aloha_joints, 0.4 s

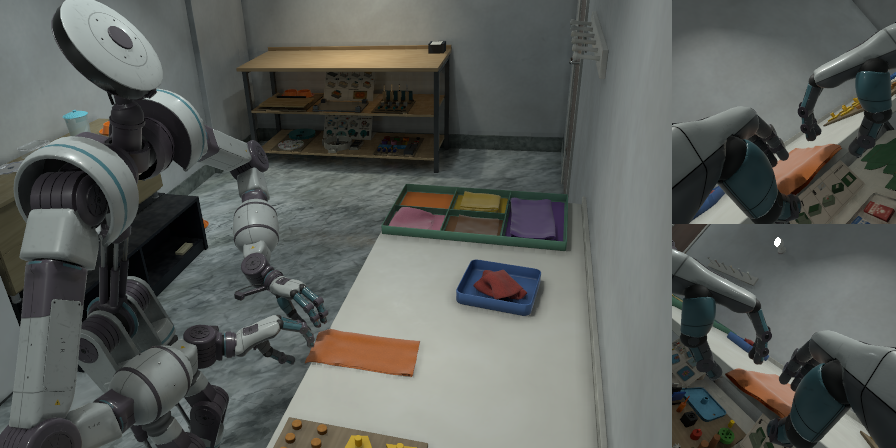R joints 18 45 -70 126 -68 -51 91, 409 -1 25, 66 26 -71, 65 27 71, 53, tips 21 21 153, 30 95 155, 6 95 155. L joints 28 63 -77 126 -78 -42 115, 421 105 26, 60 -37 -71, -60 37 -71, 53, tips 21 -21 153, 30 -94 155, 6 -95 154. Torso joints 529. Base. Camera 832 -1210 1024, -21 87 -45, 98 20 -7
[0.485, 1.098, -1.339, 2.201, -1.353, -0.734, 2.001, 0.45, 0.021, -0.021, 0.153, 0.030, -0.094, 0.155, 0.006, -0.095, 0.154, 0.310, 0.783, -1.219, 2.207, -1.186, -0.893, 1.585, 0.45, 0.021, 0.021, 0.153, 0.030, 0.095, 0.155, 0.006, 0.095, 0.155, 0.529, 0.000, 0.000, 0.000]

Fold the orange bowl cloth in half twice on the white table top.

[0.492, 1.044, -1.336, 2.142, -1.356, -0.719, 2.004, 0.47, 0.021, -0.021, 0.153, 0.030, -0.096, 0.155, 0.006, -0.095, 0.154, 0.335, 0.751, -1.228, 2.144, -1.195, -0.881, 1.615, 0.46, 0.021, 0.020, 0.153, 0.030, 0.096, 0.155, 0.006, 0.096, 0.155, 0.530, 0.000, 0.000, 0.000]
